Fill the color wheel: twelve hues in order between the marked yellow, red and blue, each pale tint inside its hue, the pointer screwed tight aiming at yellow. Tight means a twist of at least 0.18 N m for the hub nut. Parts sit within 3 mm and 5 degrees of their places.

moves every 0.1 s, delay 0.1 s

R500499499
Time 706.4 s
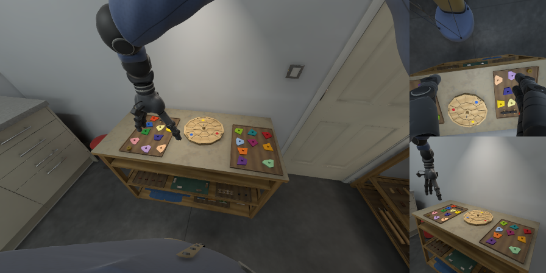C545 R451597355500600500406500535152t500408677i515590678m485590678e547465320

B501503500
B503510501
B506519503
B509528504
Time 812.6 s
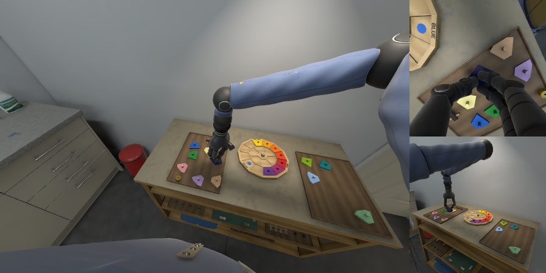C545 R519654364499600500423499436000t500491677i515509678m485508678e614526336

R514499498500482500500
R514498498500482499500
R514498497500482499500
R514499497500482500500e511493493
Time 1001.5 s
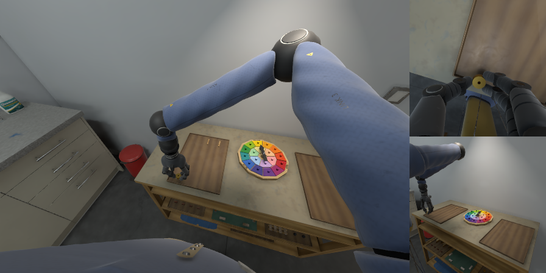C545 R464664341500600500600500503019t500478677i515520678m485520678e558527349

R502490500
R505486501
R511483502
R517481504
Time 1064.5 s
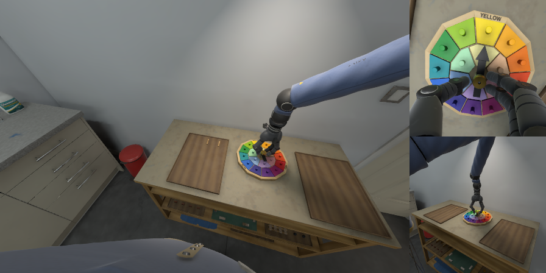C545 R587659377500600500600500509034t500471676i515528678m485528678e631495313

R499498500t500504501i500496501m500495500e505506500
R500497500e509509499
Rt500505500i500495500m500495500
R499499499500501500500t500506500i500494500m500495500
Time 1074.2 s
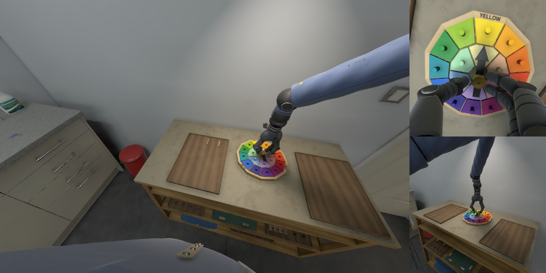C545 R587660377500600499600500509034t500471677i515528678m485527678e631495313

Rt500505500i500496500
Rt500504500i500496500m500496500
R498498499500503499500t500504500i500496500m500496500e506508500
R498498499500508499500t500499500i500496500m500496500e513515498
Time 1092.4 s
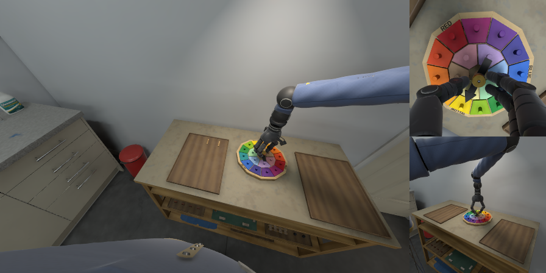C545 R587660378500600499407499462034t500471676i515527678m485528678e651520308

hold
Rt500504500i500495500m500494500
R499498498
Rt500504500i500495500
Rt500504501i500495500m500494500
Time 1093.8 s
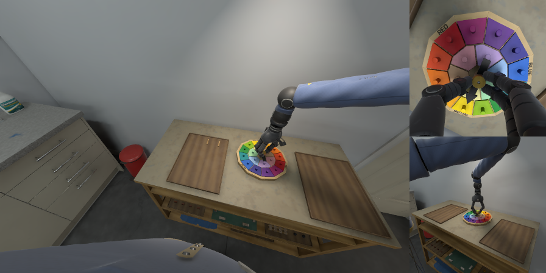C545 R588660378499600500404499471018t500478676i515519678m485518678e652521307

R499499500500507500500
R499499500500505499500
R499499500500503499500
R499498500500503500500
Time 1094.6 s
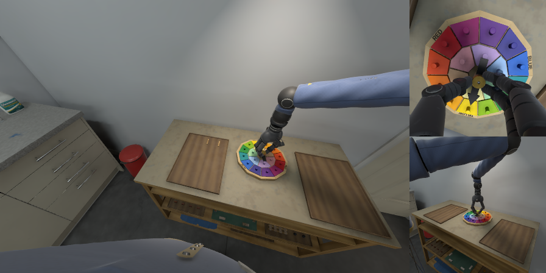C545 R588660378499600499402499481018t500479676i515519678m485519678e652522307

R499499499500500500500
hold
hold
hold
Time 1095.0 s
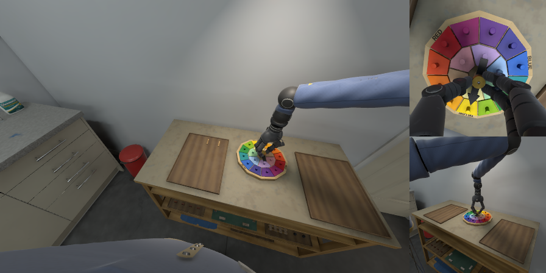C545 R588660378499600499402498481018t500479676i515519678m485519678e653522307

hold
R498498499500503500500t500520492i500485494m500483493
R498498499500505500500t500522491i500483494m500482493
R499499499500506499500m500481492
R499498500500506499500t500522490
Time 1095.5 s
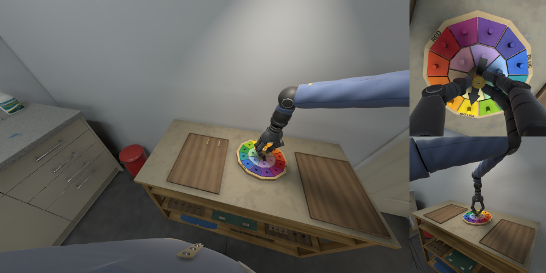C545 R587660377498600499401498485017t500479676i515519678m485518678e653523307

R498498499500506500500i500483493
R499499499500506500500
R499498499500506500500
R499498500500506500500
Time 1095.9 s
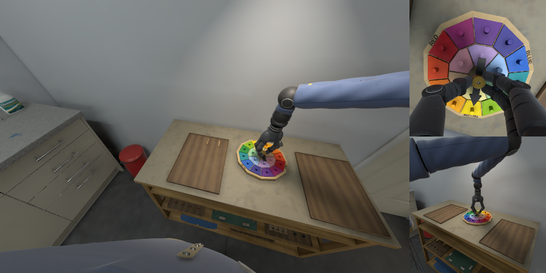C545 R588660377499600499400499493017t500479676i515519678m485518678e653524307

R499498500500506500500
R499498500500506500500
R499498500500505499500
R499498499500503499500
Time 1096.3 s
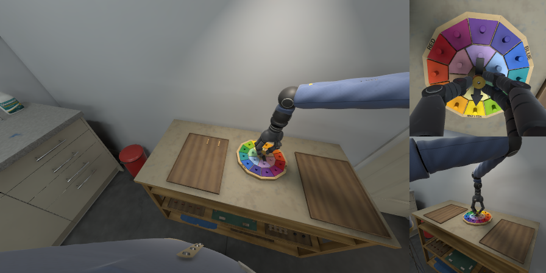C545 R588660378498600499400498502017t500479676i515519678m485518678e654525306

R499498499500503500500
R499498499500503500500
hold
R499498499500502500500
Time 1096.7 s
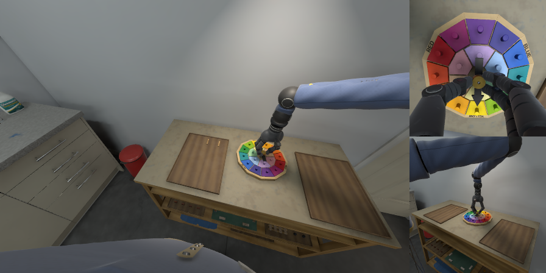C545 R588660377499600499400499505017t500479676i515519678m485519678e654525306

R499498499500503500500
R499498500500503499500
R499498500500503499500
hold
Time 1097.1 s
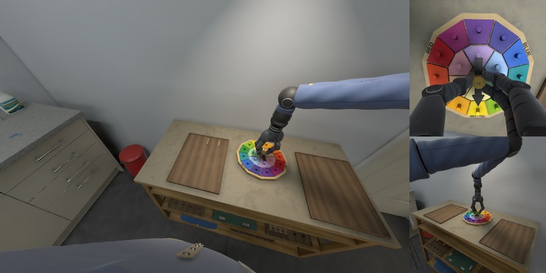C545 R588660377499600499400499508017t500479676i515519678m485519678e654525306

R499498500500503500500
hold
R499498500500502500500
R499498500500503500500e500499500
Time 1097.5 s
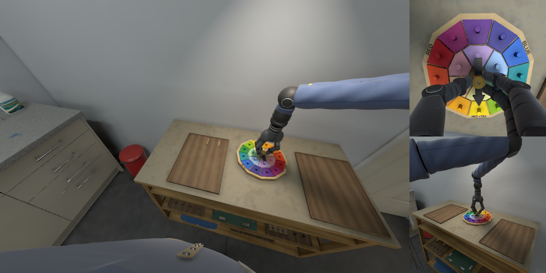C545 R588660377499600499401499511017t500479676i515519678m485519678e654526306

hold
R499498500500503499500
R499498499500503499500
R499498499500503500500
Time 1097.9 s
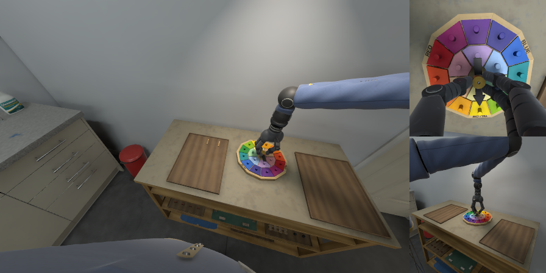C545 R588660377499600499401499514017t500479676i515519678m485519678e654525307

R499498500500503500500
hold
R499498500501502500500
R499499500500503500500
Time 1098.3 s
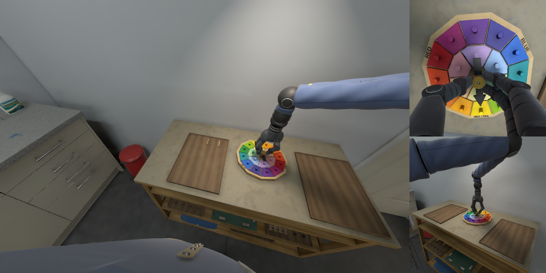C545 R588660377499600499401499516017t500479676i515519678m485519678e654525306

R499499500500503500500
R499498500500503499500
R499498500500503499500
R499499500500503500500
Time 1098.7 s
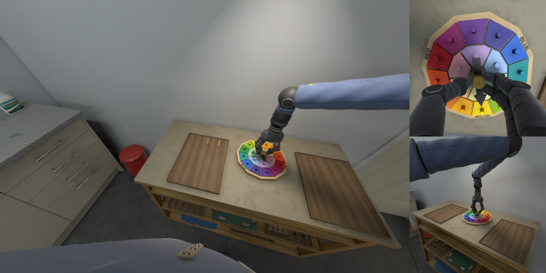C545 R588660377499600499402499520017t500479676i515519678m485519678e654526306

R499498500500503500500
R499498499500499500500
hold
hold
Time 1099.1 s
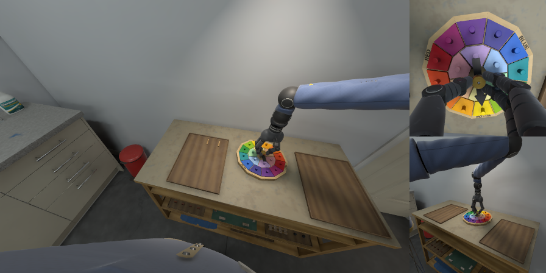C545 R588660377499600499402499520017t500479676i515519678m485519678e655526306

R499499499500501499500
hold
R499498499500502500500
R499498499500504500500
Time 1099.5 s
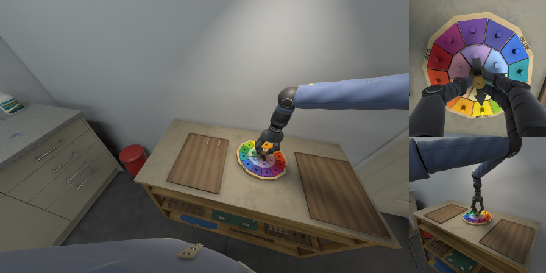C545 R588660377499600499402499520017t500479676i515519678m485519678e654526306

R498498499500505500500
R498498499500506499500
R498498499500506499500
R498498500500504500500
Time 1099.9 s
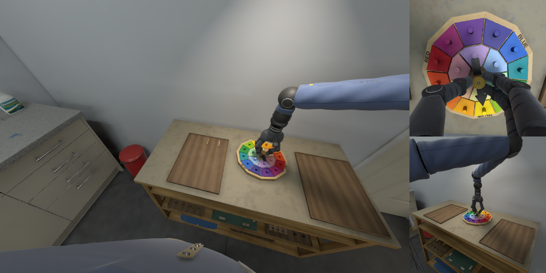C545 R587660377499600500403499526017t500479676i515518678m485519678e655526306

R499498500500503500500
R499498499500503500500
hold
R499498500500502500500
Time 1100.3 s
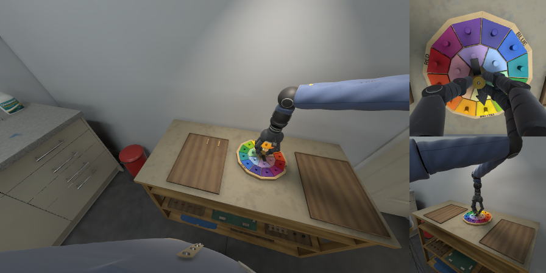C545 R587660377499600500404499530017t500479676i515518677m485519678e655527306

R499498500500503500500t500522491i500485494m500479491
hold
R499498500500503499500
hold
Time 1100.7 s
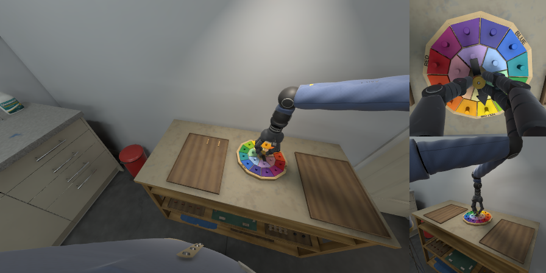C545 R588660377499600500405499532017t500479676i515518677m485519678e655527306

R499498499500502500500
R499498499500503500500
hold
hold
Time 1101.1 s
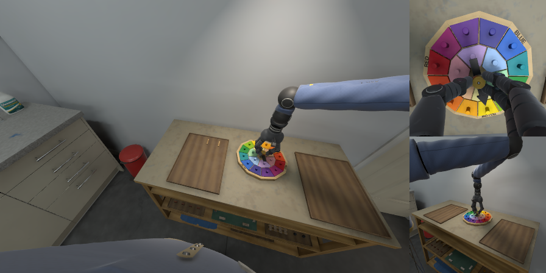C545 R588660377499600500406499534017t500479676i515518677m485519678e655527306

Rt500513495i500491497m500487495
Rt500502499i500498499m500498499
Rt500499500i500501500m500501500
Rt500498500i500503500m500502500
Rt500497500i500503500m500503500
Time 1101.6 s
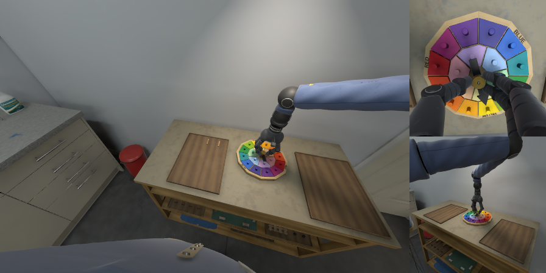C545 R588660377499600500406499535022t500477676i515520678m485522678e655527306

Rt500494500i500507500m500507500
Rt500486500i500516500m500515499
Rt500479500i500522500m500521499
Rt500475500i500526500m500525500
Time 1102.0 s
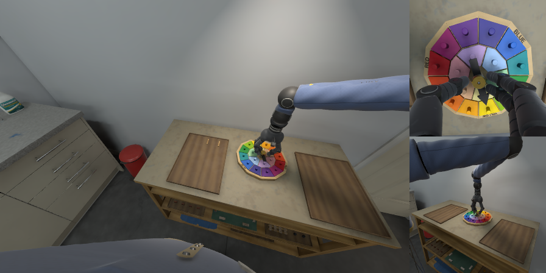C545 R588660377499600500406499535050t500463677i515535678m485535678e655527306

Rt500473500i500526500m500526500
R499499500t500473500i500527500m500527500
Rt500476500i500525500m500525500
Rt500473499i500522500m500522500
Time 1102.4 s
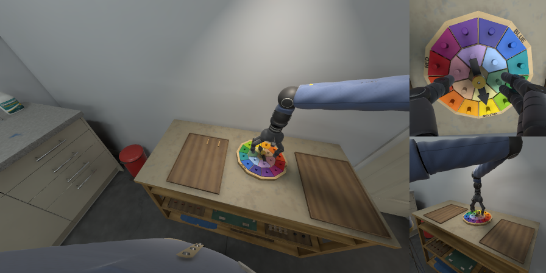C545 R588660377499600500406499535108t500434677i515564679m485564679e655527306

Rt500479500i500523499m500523499
Rt500486499
Rt500496500
Rt500498500i500502500
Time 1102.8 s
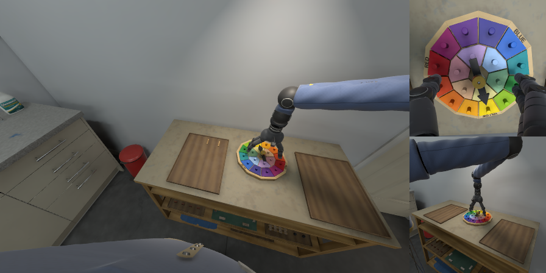C545 R588660377499600500406499535152t500409677i515590678m485590678e655527306

Rt500499500
R499498499
R499497499
R499495499
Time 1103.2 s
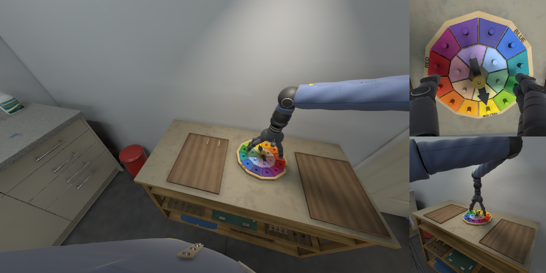C545 R588660377499600500406499535152t500408676i515591678m485591678e655527306

R498493499
R498489499
R499485499e500491497
R500480499
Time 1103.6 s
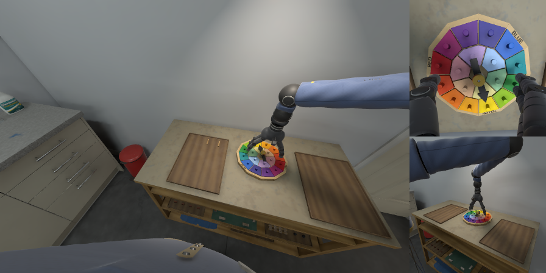C545 R588656377499600500406499535152t500408676i515591678m485591678e655526305

R501475498
R502471496
R504469492
R507467488e508482484
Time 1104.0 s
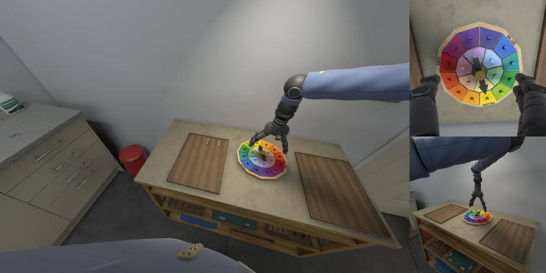C545 R589645376499600500406499535152t500408676i515591678m485591678e656519302

R511467485e510481480
R514467482e513483476
R517469479e515486473
R518470477e516487471
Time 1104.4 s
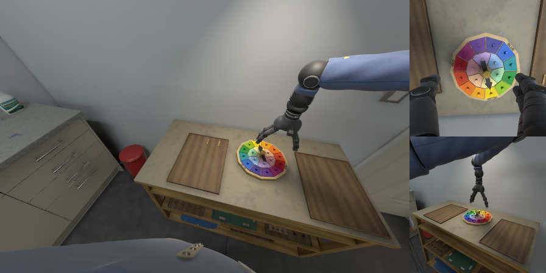C545 R595632369499600500406499535152t500408676i515591678m485591678e661511293

R519472476e515487469
R519473475e510477468
R520475474e508475467
R519476475e510483468
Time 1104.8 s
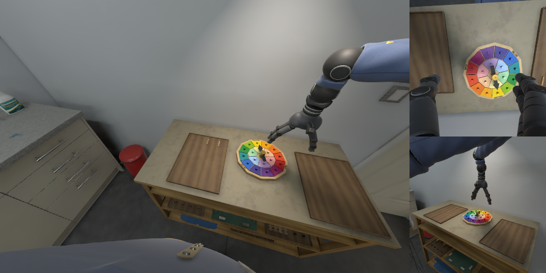C545 R603620359499600500406499535152t500408676i515591678m485591678e667503278

R517480477e511493471
R515483481
R512487486
R508489490
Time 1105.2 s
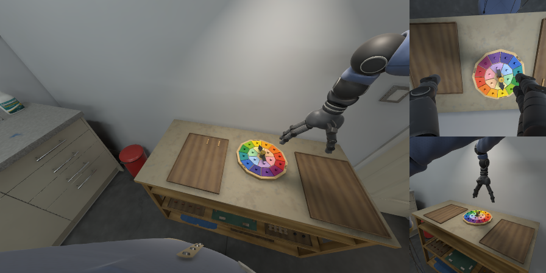C545 R612612349499600500406499535152t500408676i515591678m485591678e672497263

R504493493
R501495495
R500497497
hold
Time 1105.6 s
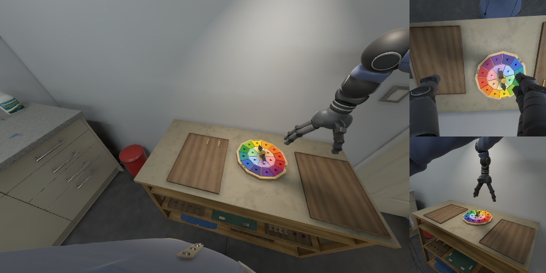C545 R614610347499600500406499535152t500408676i515591678m485591678e673497261

R499499500
hold
hold
hold
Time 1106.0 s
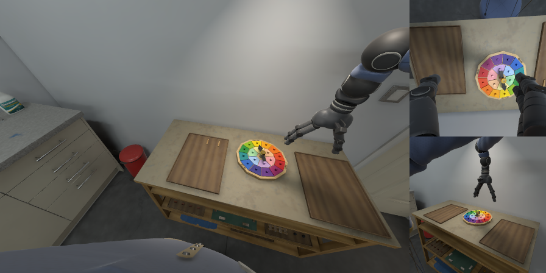C545 R614610347499600500406499535152t500408676i515591678m485591678e673497261

hold
hold
hold
hold
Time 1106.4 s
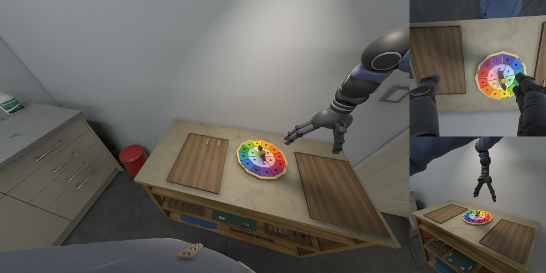C545 R614610347499600500406499535152t500408676i515591678m485591678e673497261

hold
hold
hold
hold
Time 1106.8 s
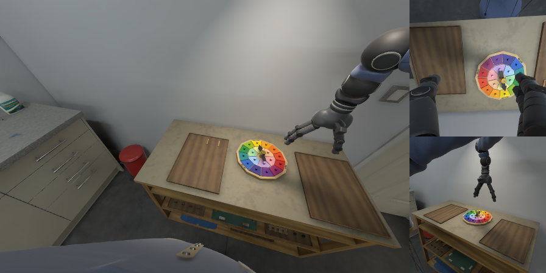C545 R614610347499600500406499535152t500408676i515591678m485591678e673497261

done
